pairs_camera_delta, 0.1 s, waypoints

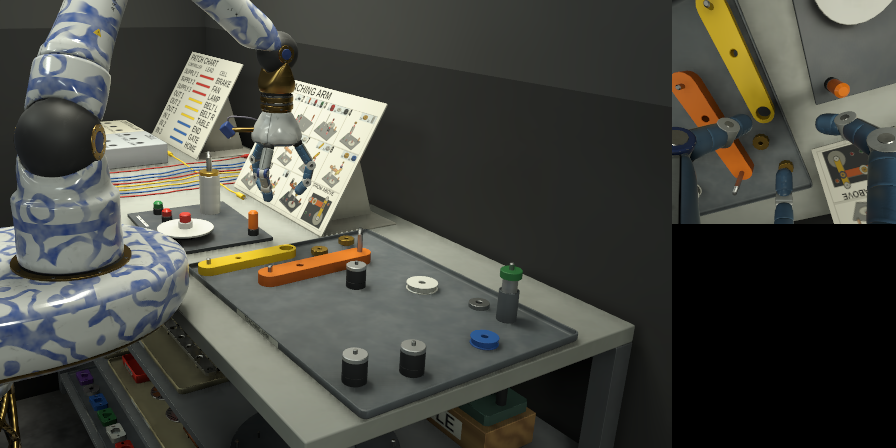R -111 -65 1343, -3 95 32, 29 -30 91, 67, tips 0 -42 144, 36 21 144, -36 21 144. Base. Camera 499, 3 -95 -32

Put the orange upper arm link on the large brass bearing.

position x=+35 y=+28 z=-41 rotation rx=-0.2 ry=+3.4 rz=+1.2 grip=-1 thumb thumb_x=+0 thumb_y=+0 thumb_z=+0 index index_x=+0 index_y=+0 index_z=+0 middle middle_x=+0 middle_y=+0 middle_z=+0 | base forward=+0 left=+0 turn_left=+0.0
